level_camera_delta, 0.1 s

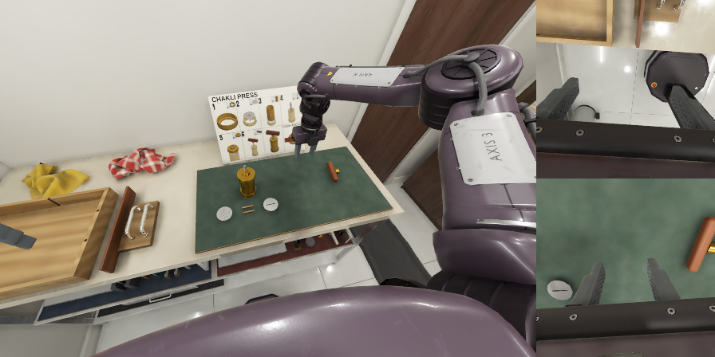R 142 483 514, 0 100 0, 96 0 28, 50. L -519 341 106, 0 100 0, 98 0 21, 110. Base. Head -12 51. Camera 633, 0 78 63, 100 0 0

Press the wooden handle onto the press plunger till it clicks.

R547523517500506500500 L500500500500500500500 B500500500 E501500
